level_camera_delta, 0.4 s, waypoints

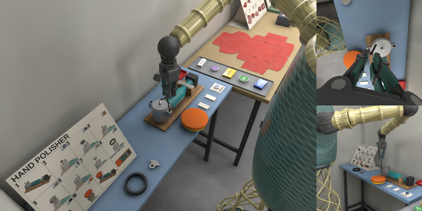R 21 710 795, 0 100 0, -48 0 88, 16. Base. Camera 929, -3 71 71, 100 4 0

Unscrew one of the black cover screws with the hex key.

R501517499500517500500
